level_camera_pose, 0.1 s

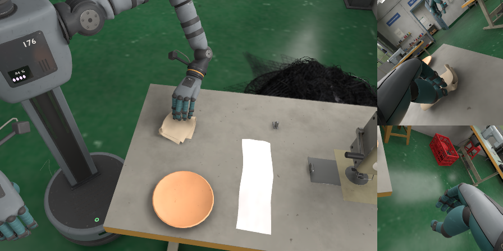R -352 639 259, 0 100 0, 60 0 -80, 28, tips 15 25 124, 21 68 125, 4 68 125, -12 68 122, -28 71 109. L -33 754 663, -17 91 -39, 37 42 83, 0, tips 15 -39 125, 21 -53 126, 4 -53 126, -12 -47 122, -28 -49 110. Camera 782, 0 77 63, 100 -1 0
R412660315500600500560500420028t500500500i500500500m500500500r500500500l500500500 L492689416483591461537542583000t500500500i500500500m500500500r500500500l500500500

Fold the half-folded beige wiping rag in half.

Rm501500500 L493689417483591461537542583000t501483494i499509497m500504498r500499500l500499500
